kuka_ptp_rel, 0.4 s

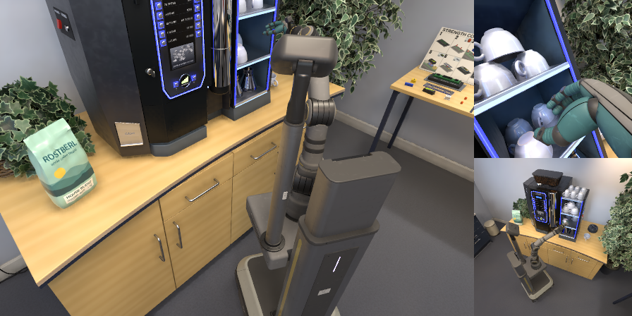R joints 35 1 22 69 50 42 24, 561 18 1284, 56 77 -31, 83 -53 17, 33, tips 13 17 105, 18 62 105, 3 62 105. Torso joints 392. Base. Camera -632 473 1667, 74 -22 -64, -26 -97 3

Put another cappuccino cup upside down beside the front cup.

SET_base({forward 11.6, left -54.9, turn_left 2.85})
